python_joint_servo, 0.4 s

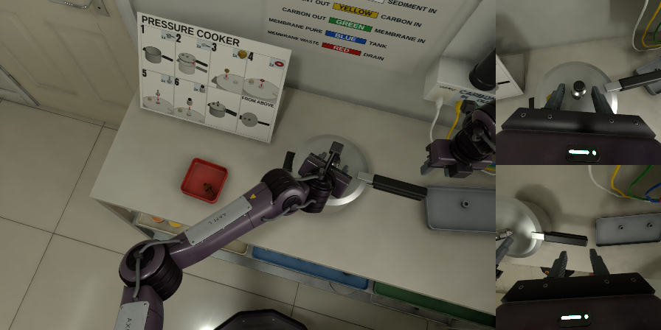R joints 119 57 -127 81 -81 17 119, 521 -421 1072, 0 1 -100, -14 -99 -1, 43. L joints 61 0 -75 71 -37 -41 -96, 586 -210 992, 54 -45 -71, -63 -77 0, 52. Torso joints 815. Camera 259 37 1912, 35 -3 -94, -8 -100 0
right.servo_j([2.082, 0.990, -2.211, 1.412, -1.407, 0.301, 2.072])
right.gripper.move(0.043)
left.servo_j([1.066, 0.002, -1.317, 1.241, -0.651, -0.722, -1.683])
left.gripper.move(0.052)
torso.move(0.815)

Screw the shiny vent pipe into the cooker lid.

left.servo_j([1.056, 0.080, -1.254, 1.420, -0.779, -0.802, -1.592])
left.gripper.move(0.055)
